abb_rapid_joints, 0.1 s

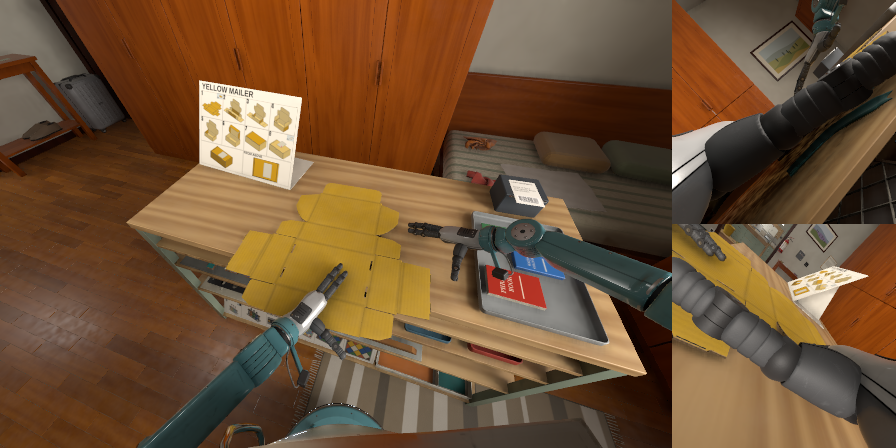R joints 44 60 -62 80 116 -31 -62, 515 -325 808, 14 16 -98, 68 71 22, 96, tips 122 1 32, 26 144 97, 4 153 102. L joints 2 20 -44 100 -14 -14 27, 402 1 766, 44 -35 -83, -65 51 -56, 96, tips 122 -1 31, 27 -144 97, 5 -153 102. Torso joints 319. Base. Head -4 48. Camera 142 -6 1373, 67 -5 -74, -7 -100 0
T_ROB_R: MoveAbsJ [44.5,60.3,-61.9,79.7,115.9,-30.7,-62.0], vmax, fine, tool0;
T_ROB_R: g_MoveTo 96.0;
T_ROB_R: Set_thumb [121.6,0.8,31.6];
T_ROB_R: Set_index [26.5,143.6,97.1];
T_ROB_R: Set_middle [4.0,153.1,102.3];
T_ROB_L: MoveAbsJ [2.4,19.8,-43.6,100.5,-13.7,-13.7,26.5], vmax, fine, tool0;
T_ROB_L: g_MoveTo 96.0;
T_ROB_L: Set_thumb [122.2,-1.4,31.5];
T_ROB_L: Set_index [27.0,-143.5,97.2];
T_ROB_L: Set_middle [4.7,-153.5,101.9];
Set_torso [319.5];
Set_base [0.0,0.0,0.0];
Set_head [-4.0,48.1];

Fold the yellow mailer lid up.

T_ROB_R: MoveAbsJ [40.4,53.6,-53.9,68.3,125.3,-35.5,-78.8], vmax, fine, tool0;
T_ROB_R: Set_thumb [121.6,0.7,31.4];
T_ROB_R: Set_index [26.8,146.0,93.2];
T_ROB_R: Set_middle [4.7,152.4,102.8];
T_ROB_L: MoveAbsJ [0.1,16.4,-40.1,95.0,-17.2,-4.6,25.8], vmax, fine, tool0;
T_ROB_L: Set_thumb [121.8,-1.1,31.6];
T_ROB_L: Set_middle [4.6,-153.6,101.8];
